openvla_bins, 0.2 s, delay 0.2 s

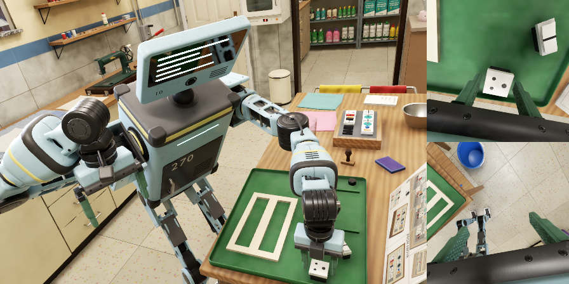R -204 140 694, 16 86 48, -77 41 -49, 110. L 275 324 827, 16 86 48, 90 7 -44, 58. Base. Camera 757, -16 -86 -48

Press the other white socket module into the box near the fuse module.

128 128 128 128 128 128 255 128 128 128 128 128 128 41 128 128 128
